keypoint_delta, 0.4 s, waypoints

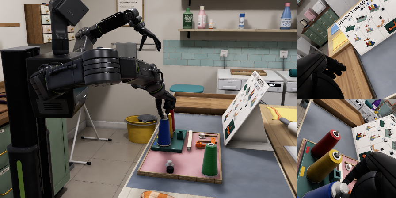R 62 348 1107, 5 100 1, 67 -4 74, 6, tips 12 27 104, 13 54 106, 5 38 52, -9 36 47, -18 35 43. L 6 135 1583, 0 100 0, -100 0 3, 81, tips 13 10 103, 18 -89 104, 3 -90 105, -11 -90 102, -24 -88 86. Base. Camera 500, 0 25 97, 100 0 0

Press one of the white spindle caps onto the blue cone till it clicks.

R501486499495500499501500505t500498500i500503500r500500500l500500500 L500500500500500500500500500 B500501500
